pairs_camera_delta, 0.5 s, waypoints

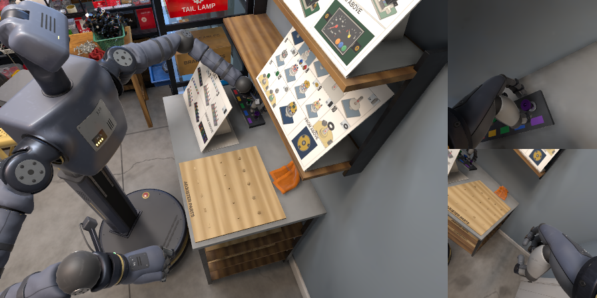R -172 294 689, 1 58 81, 93 -31 22, 11, tips 17 28 107, 17 66 108, 6 43 74, -10 40 66, -21 39 60. L 172 -186 1382, -6 62 79, -89 33 -33, 41, tips 15 -19 124, 24 -75 125, 6 -75 125, -10 -41 66, -21 -39 60. Base. Camera 1082, -1 -58 -81

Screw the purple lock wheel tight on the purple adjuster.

R: position x=+0 y=+0 z=+0 grip=+1 thumb thumb_x=+0 thumb_y=+0 thumb_z=+0 index index_x=+0 index_y=+0 index_z=+0 middle middle_x=+0 middle_y=+0 middle_z=-1 ring ring_x=+0 ring_y=+0 ring_z=+0 little little_x=+0 little_y=+0 little_z=-1 | L: position x=+0 y=+1 z=+3 grip=-9 thumb thumb_x=+0 thumb_y=-5 thumb_z=+0 index index_x=+0 index_y=+5 index_z=+0 middle middle_x=+0 middle_y=+5 middle_z=+0 ring ring_x=+0 ring_y=+0 ring_z=-1 little little_x=+0 little_y=+0 little_z=+0 | base forward=+0 left=+0 turn_left=+0.0
